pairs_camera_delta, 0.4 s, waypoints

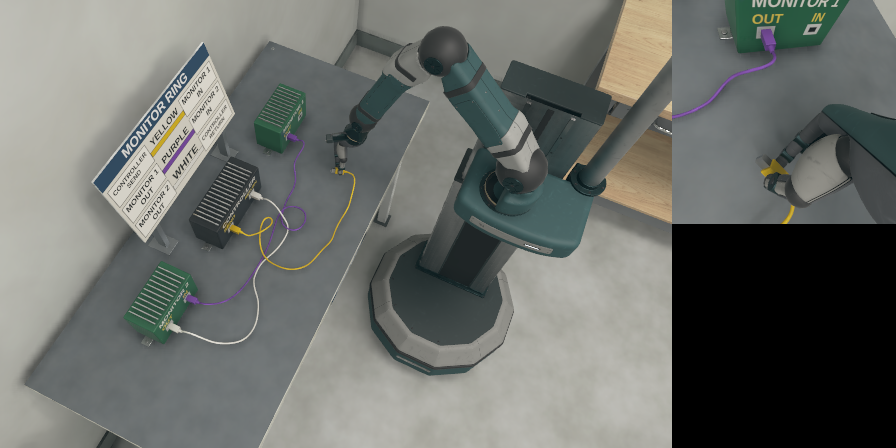R 10 -163 1659, -10 84 53, -23 -54 81, 2, tips 16 35 123, 16 57 125, 6 45 63. Base. Camera 1454, 3 -46 -89

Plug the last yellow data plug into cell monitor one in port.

position x=-5 y=+4 z=+4 rotation rx=+14.7 ry=-17.9 rz=-23.6 grip=-2 thumb thumb_x=+3 thumb_y=+24 thumb_z=-10 index index_x=+4 index_y=-23 index_z=-11 | base forward=+0 left=+0 turn_left=+0.0
